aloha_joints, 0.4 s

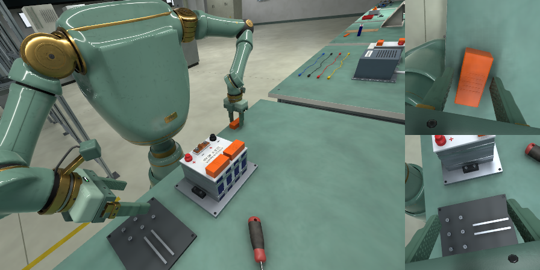R joints 10 46 5 114 133 -126 -17, 361 -289 197, 0 62 -79, 100 0 0, 90. L joints 65 72 -115 131 -156 71 -41, 233 306 24, 0 0 -100, 99 -10 0, 50. Torso joints 402. Base. Camera 680 -335 504, -61 55 -57, 73 66 -15
[1.135, 1.259, -2.000, 2.288, -2.728, 1.244, -0.724, 0.46, 0.179, 0.803, 0.085, 1.998, 2.328, -2.206, -0.305, 0.82, 0.402, 0.000, 0.000, 0.000]

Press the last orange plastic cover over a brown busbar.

[1.136, 1.258, -1.999, 2.286, -2.721, 1.245, -0.729, 0.39, 0.179, 0.803, 0.085, 1.998, 2.328, -2.206, -0.305, 0.82, 0.402, 0.000, 0.000, 0.000]
